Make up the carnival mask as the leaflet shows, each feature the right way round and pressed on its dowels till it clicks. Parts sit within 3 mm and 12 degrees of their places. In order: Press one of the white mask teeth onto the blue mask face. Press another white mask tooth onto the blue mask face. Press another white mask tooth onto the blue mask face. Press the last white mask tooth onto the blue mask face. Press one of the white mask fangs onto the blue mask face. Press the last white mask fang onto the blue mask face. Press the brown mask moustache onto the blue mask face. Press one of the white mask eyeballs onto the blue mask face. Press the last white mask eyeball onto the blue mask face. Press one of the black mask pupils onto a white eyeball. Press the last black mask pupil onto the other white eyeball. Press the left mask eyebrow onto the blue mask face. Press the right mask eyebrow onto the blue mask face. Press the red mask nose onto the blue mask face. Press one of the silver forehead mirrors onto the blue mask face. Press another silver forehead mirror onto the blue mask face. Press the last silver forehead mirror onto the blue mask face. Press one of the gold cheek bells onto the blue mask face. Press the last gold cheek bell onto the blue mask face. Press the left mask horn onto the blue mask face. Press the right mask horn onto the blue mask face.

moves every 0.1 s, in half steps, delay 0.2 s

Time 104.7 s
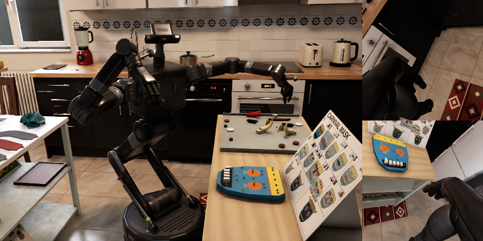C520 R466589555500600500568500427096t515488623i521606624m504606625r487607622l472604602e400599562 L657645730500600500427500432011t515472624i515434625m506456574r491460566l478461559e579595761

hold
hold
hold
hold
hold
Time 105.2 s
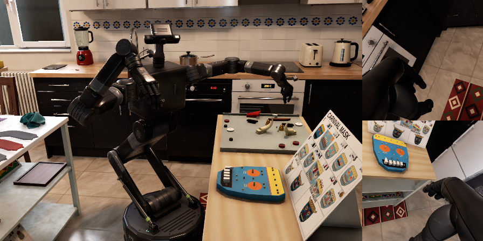C520 R466589555500600500569500427096t515488623i521606624m504606625r487607622l472604602e400598561 L657645730500600500427500432011t515472624i515434625m506456574r491460566l478461559e578595762

R504500499 L500500494500512500500
L496500490500524500500
L492498483500540500500
R504500501 L487498479500552500500
L485498473500564500500
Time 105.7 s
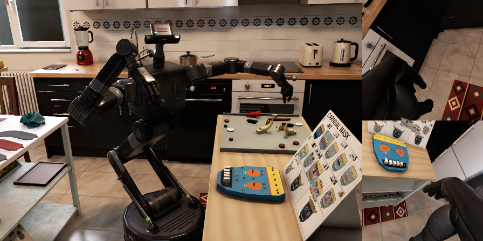C520 R466589554500600500569500427096t515488623i521606624m504606625r487607622l472604602e400598561 L656645729501600500421500439011t515472624i515434625m506456574r491460566l478461559e576597764

L482500470499572501500
L483500469499574501500
L483500469500574500500
L483500469500574500500e466530528
L480502469500574500500
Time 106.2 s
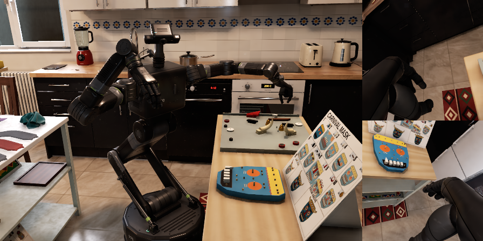C520 R466589555500600500569500427096t515488623i521606624m504606625r487607622l472604602e400598561 L651644722500600500400500495011t515472624i515434625m506456574r491460566l478461559e569602772

L480502469499574501500
L480502469499576501500
L482502470499574501500
L482504470500574500500
L482504470500574500500
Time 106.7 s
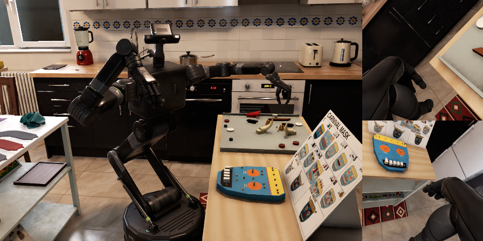C520 R466589555500600500569500427096t515488623i521606624m504606625r487607622l472604602e400598561 L646643715500600500412500548011t515472624i515434625m506456574r491460566l478461559e567604775

L482502467500576500500
L482504467500574500500
L482504467500574500500
L482506470501574501500
L482504470500574503500
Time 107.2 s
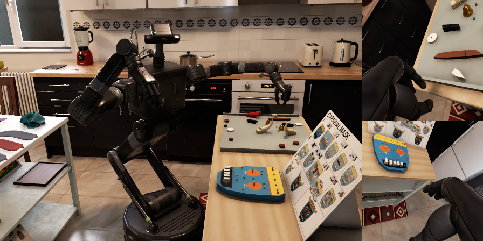C520 R466589554500600500569500427096t515488623i521606624m504606625r487607622l472604602e400598561 L640643707501600500461500592011t515472624i515434625m506456574r491460566l478461559e571601771

L482506470499574501500
L482506470499572501500
L483508472500568500500
L486506474500564500500
L489508477500556500500
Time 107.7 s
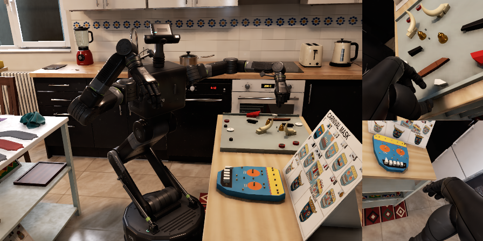C520 R466589554500600500569500427096t515488623i521606624m504606625r487607622l472604602e400598561 L635644700500600500519500598011t515472624i515434625m506456574r491460566l478461559e579595760

L492508480500548500500
L494508483501540501500
L496506487501532501500
L499506490501522501500
L500506494500514500500
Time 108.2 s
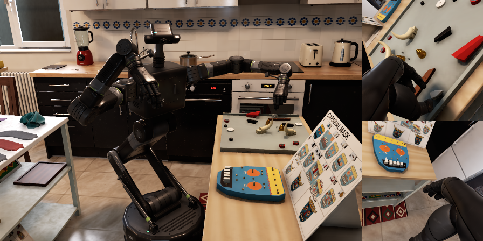C520 R466589554500600500569500427096t515488623i521606624m504606625r487607622l472604602e400598561 L632645696500600500552500585011t515472624i515434625m506456574r491460566l478461559e585593751

hold
hold
hold
hold
hold
L506516500e494496514
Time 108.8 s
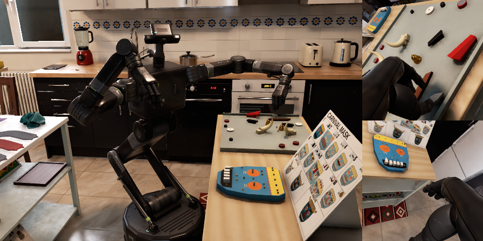C520 R466589554500600500569500427096t515488623i521606624m504606625r487607622l472604602e400598561 L631645695500600500559500580011t515472624i515434625m506456574r491460566l478461559e585592749

L506528500e496496513
L506536500
L506538500
L506534500
L506530500
L506524500
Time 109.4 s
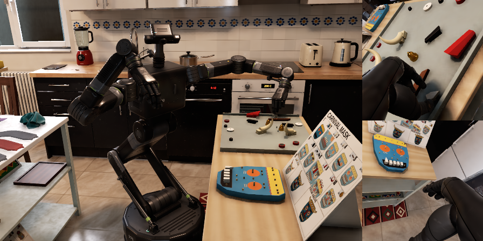C520 R466589554500600500569500427096t515488623i521606624m504606625r487607622l472604602e400598561 L631651695500600500559500580011t515472624i515434625m506456574r491460566l478461559e586593748

L506524500
hold
L507524501500500503500
Lt499499500
hold
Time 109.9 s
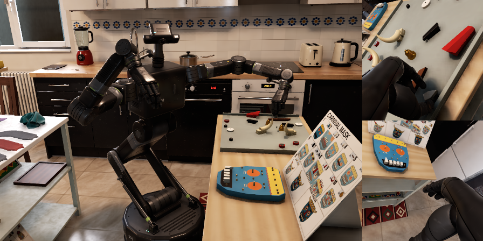C520 R465589555500600500569500427096t515488623i521606624m504606625r487607622l472604602e401598561 L631652694501600500559499580012t516473624i515434625m506456574r491460566l478461559e586593748

Lt498499500
L506516503
L506504503t498498500
L506484503
L504460501
L503452500
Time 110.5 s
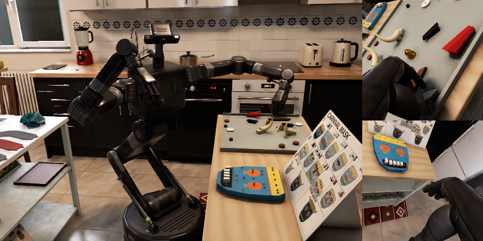C520 R466589554500600500569500427096t515488623i521606624m504606625r487607622l472604602e401598561 L631652695500600501559499580011t515471624i515434625m506456574r491460566l478461559e586593748

L503470500t501501500
hold
hold
hold
hold
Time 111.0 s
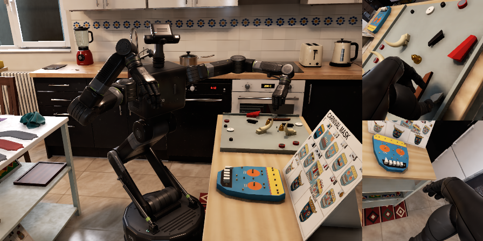C520 R465589554500600500569500427096t515488623i521606624m504606625r487607622l472604602e400598561 L631645695500600500559500581011t515472624i515434625m506456574r491460566l478461559e586592749

hold
hold
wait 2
L504490501
L504474501
L506452500
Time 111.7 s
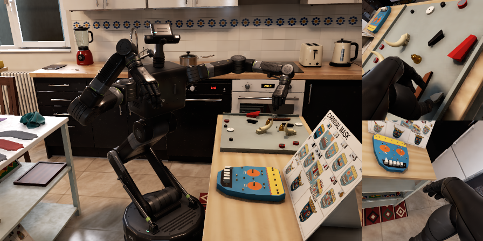C520 R466589554500600500569500427096t515488623i521606624m504606625r487607622l472604602e400598561 L631645695500600500559500581012t515472624i515434625m506456574r491460566l478461559e586592749

L506440500
L506440500
L506452500e489482511
L506474500
hold
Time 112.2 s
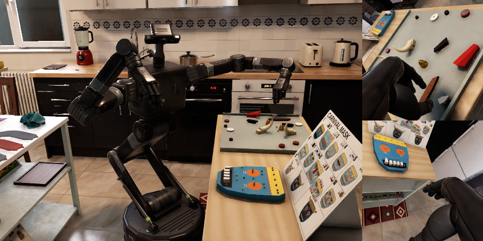C520 R466589554500600500569500427096t515488623i521606624m504606625r487607622l472604602e400598561 L631633695500600500559500581012t515472624i515434625m506456574r491460566l478461559e585589749

L506502500
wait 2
Lt500501501i500498501m500500501
Lt500510502i500491501m499502509
Lt500520502i502477502m498490532
Lt500532500i506468500m498461547
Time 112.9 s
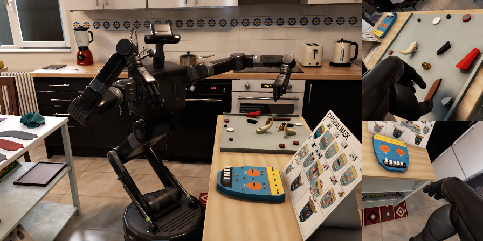C520 R466589554500600500569500427096t515488623i521606624m504606625r487607622l472604602e400598561 L631630695500600500559500580013t515473625i515433626m506457575r491460566l478461559e585588749

Lt500527498i505478499m500440538
Li506484497m502449518
Lt500510497m502473502
Lm501490499
Lt500504499
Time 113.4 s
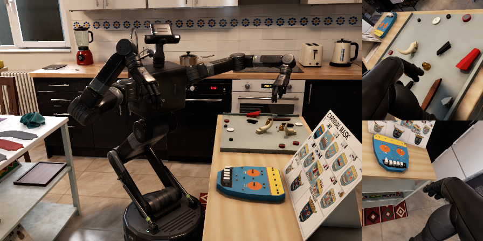C520 R466589554500600500569500427096t515488623i521606624m504606625r487607622l472604602e400598561 L631630695500600500559500580093t515507624i522400626m506399626r491460566l478461559e585588749

Li501497499
B501498501
B506491504
B512481509
B519470514
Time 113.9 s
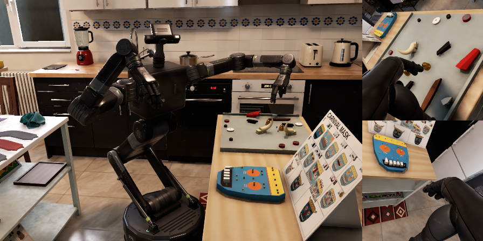C520 R466589554500600500569500427096t515488623i521606624m504606625r487607622l472604602e400598559 L631630695500600500559500581096t515512623i524395625m506393625r491460566l478461559e585588748

B525460519
B530454523
B534448525
B536445527
B538441528
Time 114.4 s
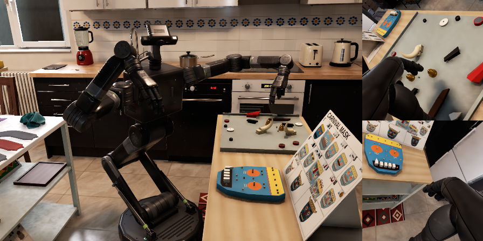C520 R468589532500600500573500432096t515488623i521606624m504606625r487607622l472604602e403599532 L625630683500600500554500584096t515512623i524395624m506393625r491460566l478461559e575588732

B538442529
B537444527
B535447526
B530453522
B525461519
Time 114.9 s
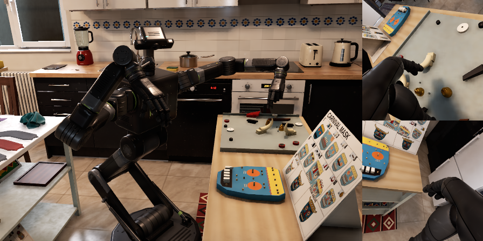C520 R476589500500600500579500439096t515488623i521606624m504606625r487607622l472604602e412598493 L617630665500600500546500589096t515512623i524395624m506393625r491460566l478461559e562588709

B519471514
B513480510
B506490505
hold
hold
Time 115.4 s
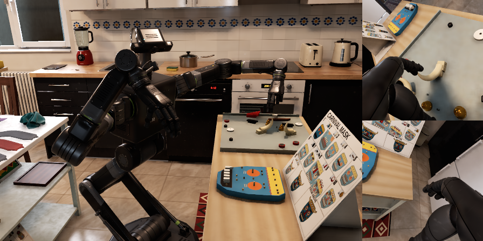C520 R482589482500600500583500444096t515488623i521606624m504606625r487607622l472604602e417598474 L613630655500600500541500591096t515512623i524395624m506393625r491460566l478461559e557588698

hold
hold
hold
hold
hold
